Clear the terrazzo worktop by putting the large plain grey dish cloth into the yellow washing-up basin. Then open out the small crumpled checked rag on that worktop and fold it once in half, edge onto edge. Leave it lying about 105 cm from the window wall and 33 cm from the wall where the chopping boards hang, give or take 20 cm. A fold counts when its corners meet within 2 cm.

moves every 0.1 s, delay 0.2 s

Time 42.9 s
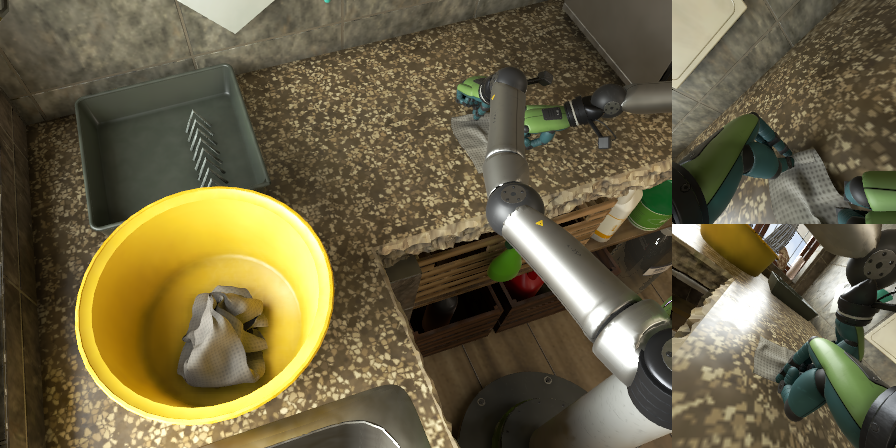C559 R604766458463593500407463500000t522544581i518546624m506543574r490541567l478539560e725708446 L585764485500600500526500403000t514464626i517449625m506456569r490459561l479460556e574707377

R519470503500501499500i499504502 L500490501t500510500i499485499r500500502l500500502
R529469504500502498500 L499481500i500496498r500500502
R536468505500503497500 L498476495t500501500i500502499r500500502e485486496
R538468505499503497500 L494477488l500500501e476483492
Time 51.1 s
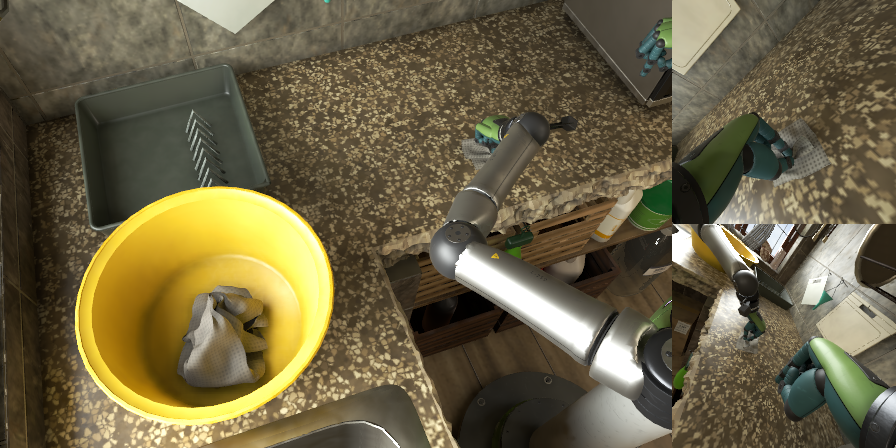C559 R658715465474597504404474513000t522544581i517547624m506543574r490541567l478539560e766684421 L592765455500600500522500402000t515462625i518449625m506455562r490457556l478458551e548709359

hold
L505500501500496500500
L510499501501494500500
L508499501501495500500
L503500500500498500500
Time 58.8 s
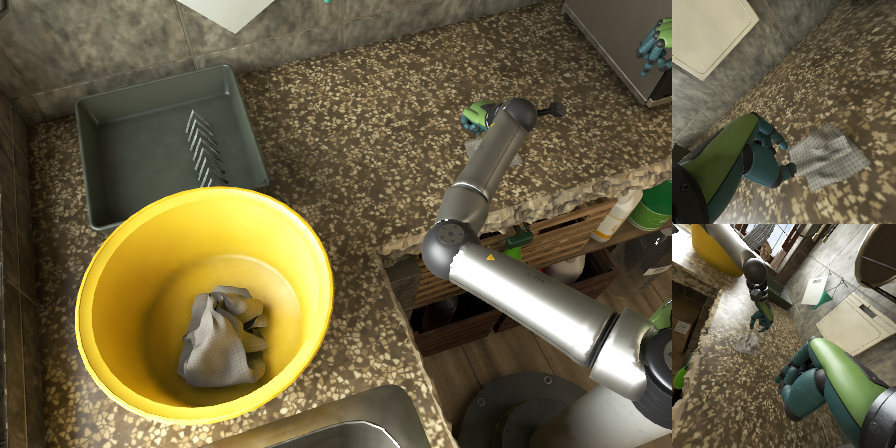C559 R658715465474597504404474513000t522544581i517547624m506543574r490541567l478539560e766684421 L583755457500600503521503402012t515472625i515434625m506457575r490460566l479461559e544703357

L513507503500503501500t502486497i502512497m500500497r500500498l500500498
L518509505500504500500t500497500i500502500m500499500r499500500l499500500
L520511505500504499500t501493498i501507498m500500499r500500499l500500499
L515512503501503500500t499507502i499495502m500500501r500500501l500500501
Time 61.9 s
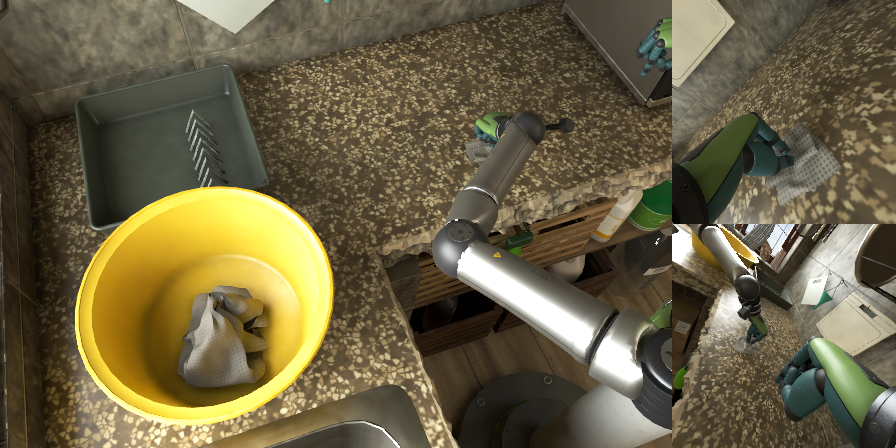C559 R658715465474597504404474513000t522544581i517547624m506543574r490541567l478539560e766684421 L592766459499600504514504401000t515461626i516447626m507456568r490460561l479461555e550709360

Lm500500497r500499498l500499498
Lm500500497r500499498l500499498
hold
Lm500499498r500499499l500499499
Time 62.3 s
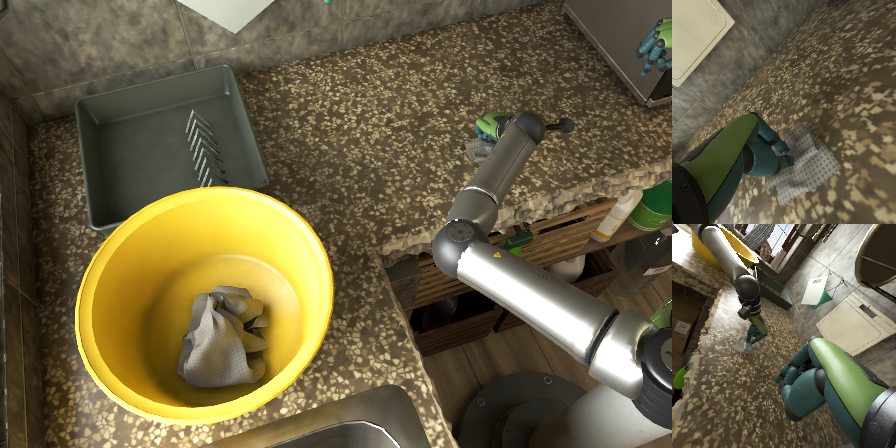C559 R658715465474597504404474513000t522544581i517547624m506543574r490541567l478539560e766684421 L592766459499600504514504401000t515461626i516447626m507456564r490459557l479460552e550709360

hold
Lr499499499l500499499
Lr499499499
Lr499498499
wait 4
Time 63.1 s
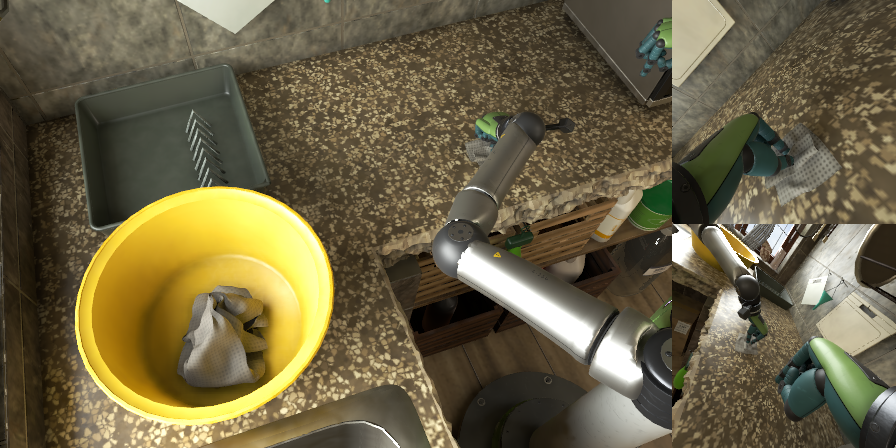C559 R658715465474597504404474513000t522544581i517547624m506543574r490541567l478539560e766684421 L592766459499600504514504401000t515461626i516447626m507455563r490457556l478458551e550709360

hold
hold
hold
hold
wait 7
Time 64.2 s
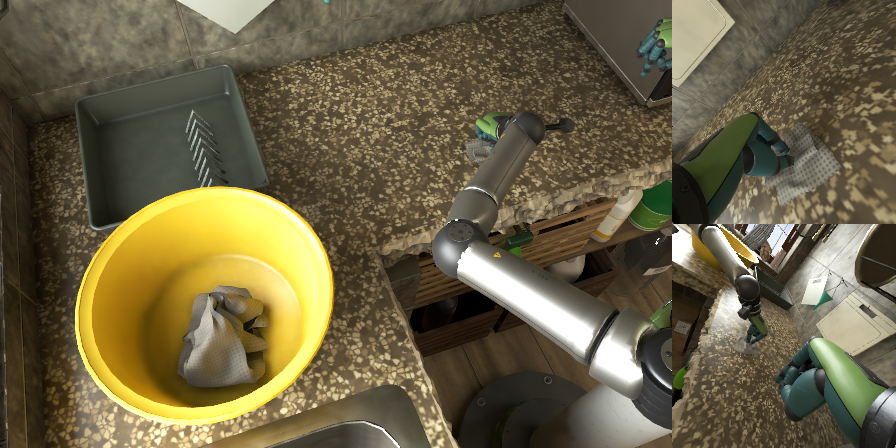C559 R658715465474597504404474513000t522544581i517547624m506543574r490541567l478539560e766684421 L592766459499600504514504401000t515461626i516447626m507455563r490457556l478458551e550709360

hold
hold
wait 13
L501493497
L502485492
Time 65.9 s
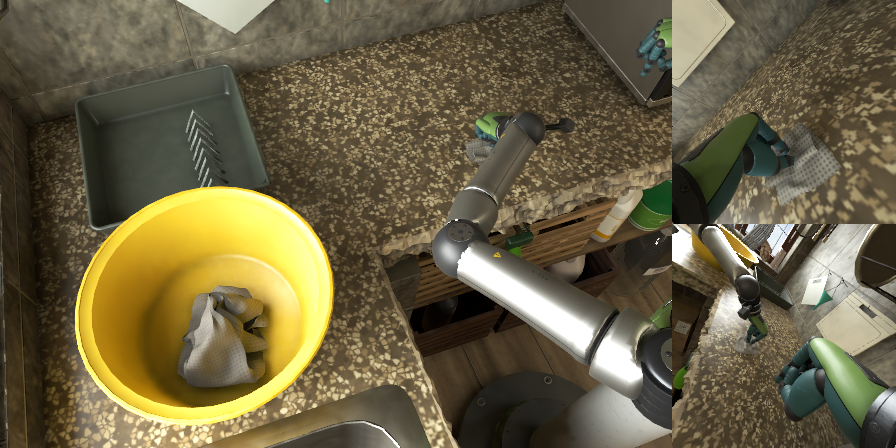C559 R658715465474597504404474513000t522544581i517547624m506543574r490541567l478539560e766684421 L592766459499600504514504401000t515461626i516447626m507455563r490457556l478458551e550709360

L503484488
L504488485
L504497484499499500500
L504505484498497500500
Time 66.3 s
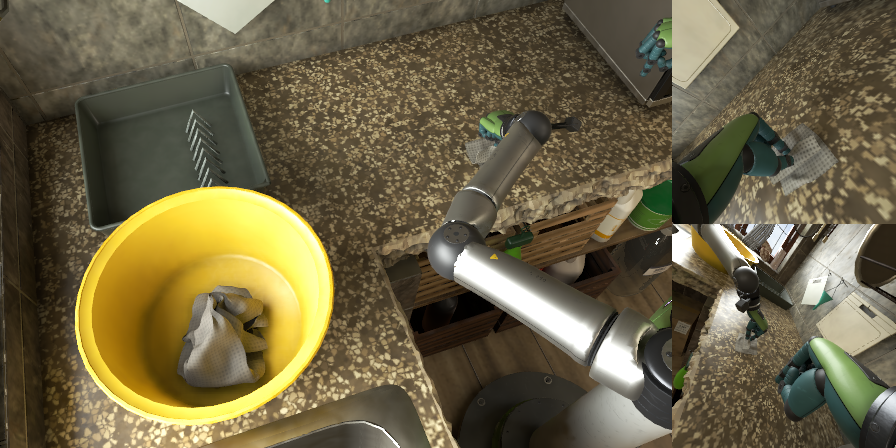C559 R658715465474597504404474513000t522544581i517547624m506543574r490541567l478539560e766684421 L594761454499600504514504401000t515461626i516447626m507455563r490457556l478458551e547707358

L504512487497496499500
L503512491498497499500
L501508495498498500500
L500503499499499500500
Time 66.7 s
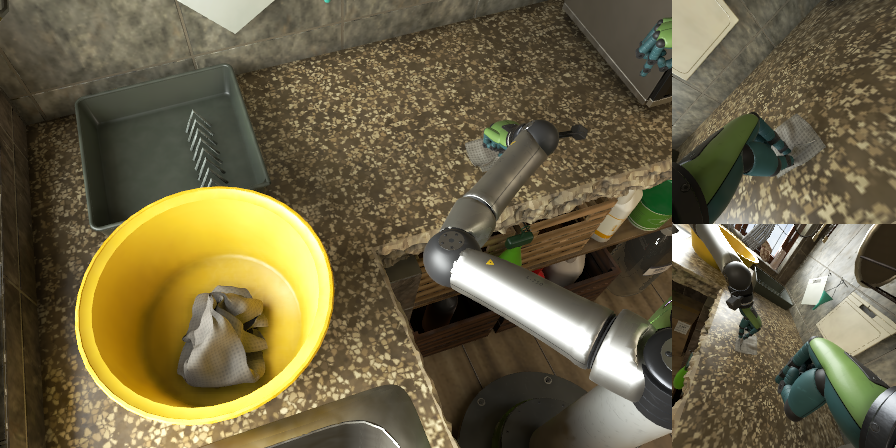C559 R658715465474597504404474513000t522544581i517547624m506543574r490541567l478539560e766684421 L595764448500600501518501402000t515461626i516447626m507455563r490457556l478458551e546710356

hold
hold
hold
hold
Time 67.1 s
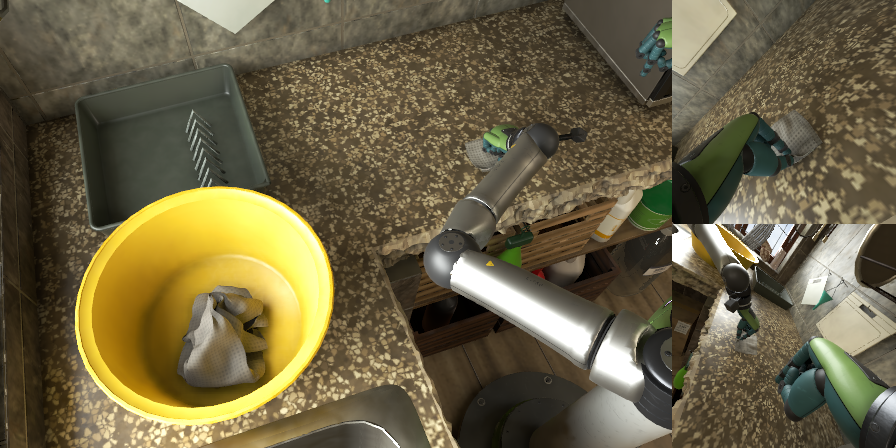C559 R658715465474597504404474513000t522544581i517547624m506543574r490541567l478539560e766684421 L595765448500600500519500402000t514460625i516447626m507455563r490457556l478458551e546710356

hold
hold
hold
hold
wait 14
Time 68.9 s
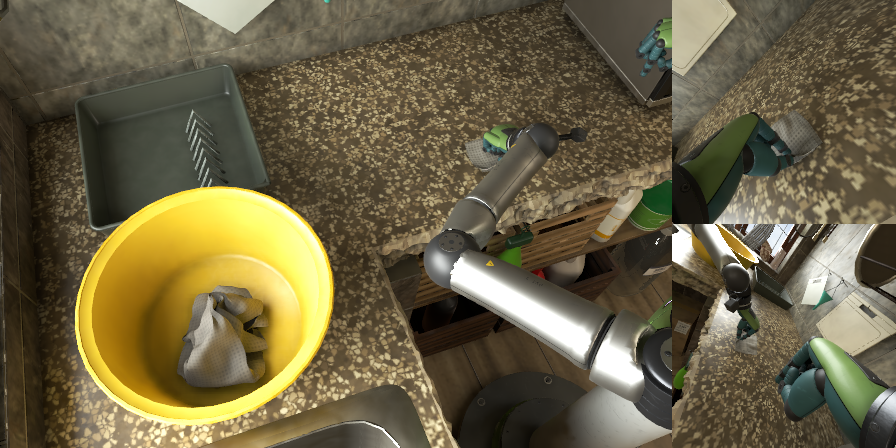C559 R658715465474597504404474513000t522544581i517547624m506543574r490541567l478539560e766684421 L595765448500600500519500402000t514460625i516447626m507455563r490457556l478458551e546710356

hold
hold
hold
hold
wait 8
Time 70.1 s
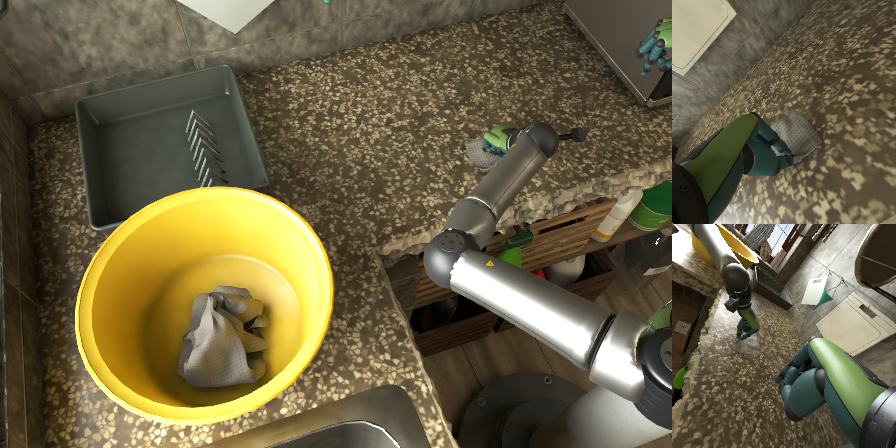C559 R658715465474597504404474513000t522544581i517547624m506543574r490541567l478539560e766684421 L595765448500600500519500402000t514460625i516447626m507455563r490457556l478458551e546710356

hold
hold
hold
hold
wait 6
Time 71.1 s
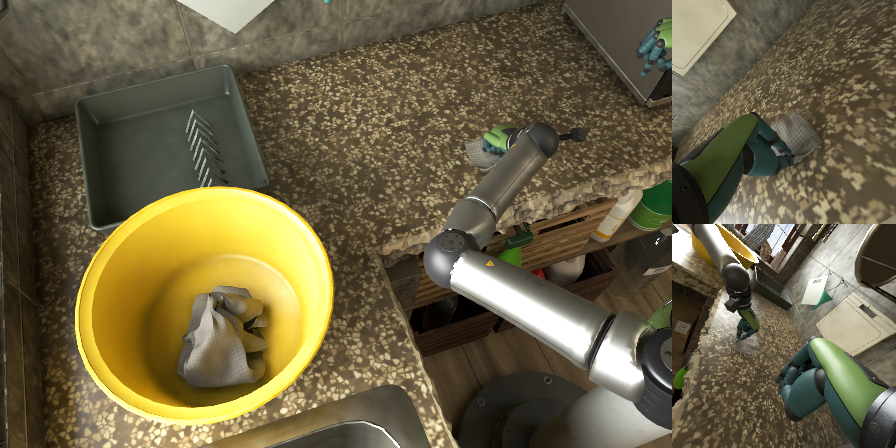C559 R658715465474597504404474513000t522544581i517547624m506543574r490541567l478539560e766684421 L595765448500600500519500402000t514460625i516447626m507455563r490457556l478458551e546710356

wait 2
Lt501490497i501510497m500500501r500500501l500500501
Lt501501498i500499499m500501505r500501502l500500503
Lt501512499i499487500m500501509r500502505l500501505
Lt500515499i498480500m500499508r500502508l501502504
Lt500515499i498480499m500500506l501501503
Lt500508500i500492499m500501503r500501505
Lm500501501r500500502l500500502
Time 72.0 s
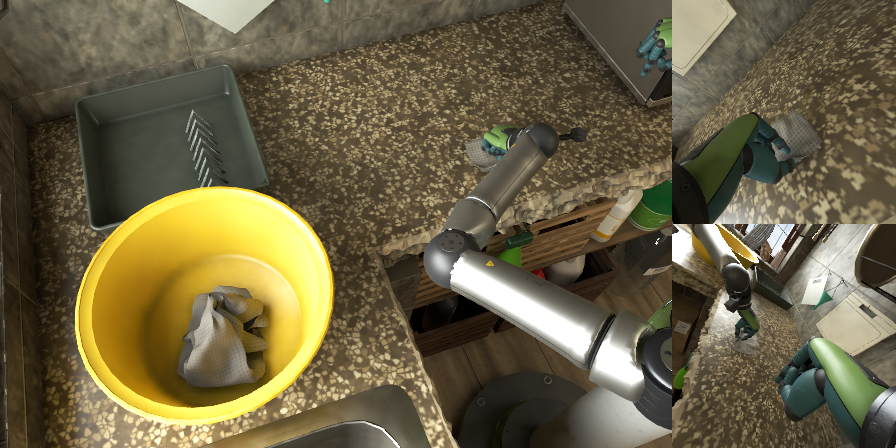C559 R658715465474597504404474513000t522544581i517547624m506543574r490541567l478539560e766684421 L595765448500600500519500402013t515472624i515434626m507455572r490459562l478460555e546710356

Li500502500m500500501
L500495500r500500501l500500502e498494501
L500486500t500499500
L498479499
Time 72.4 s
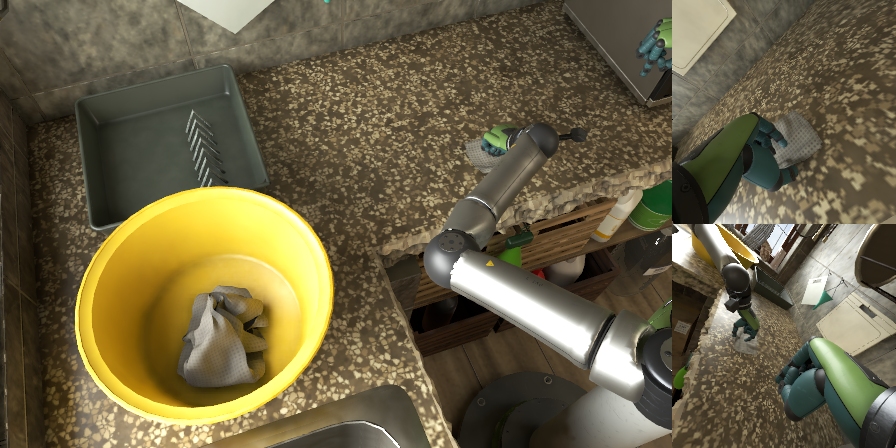C559 R658715465474597504404474513000t522544581i517547624m506543574r490541567l478539560e766684421 L595765448500600500519500402020t515477624i515429626m507456574r490459566l478460558e546709356

L494476497l501501501
L485473494
L477473490
L471472488e481482481
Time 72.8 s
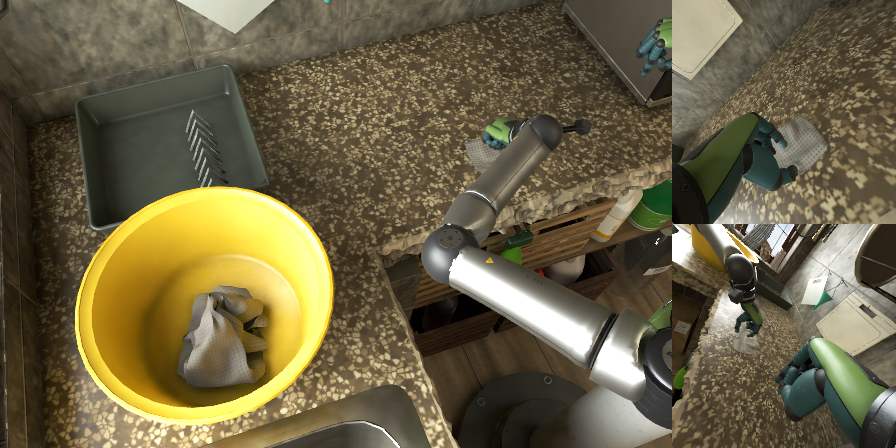C559 R658715465474597504404474513000t522544581i517547624m506543574r490541567l478539560e766684421 L593756447500600500519500402019t515477624i515429626m507456574r490460566l478460559e543704355

L470473487e481482480
L472475489e484485481
L479482492
L487489495
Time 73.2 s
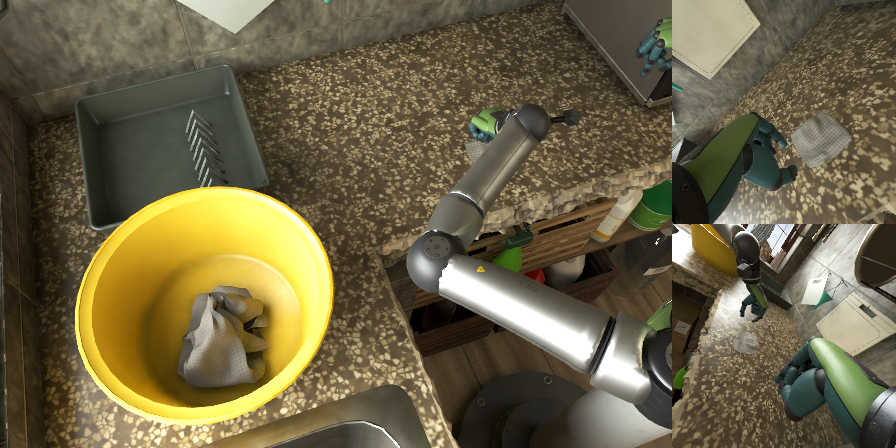C559 R658715465474597504404474513000t522544581i517547624m506543574r490541567l478539560e767684421 L581744442500600500519500402019t515477624i515429626m507456574r490460566l479461559e535697346

hold
hold
L500500500
hold
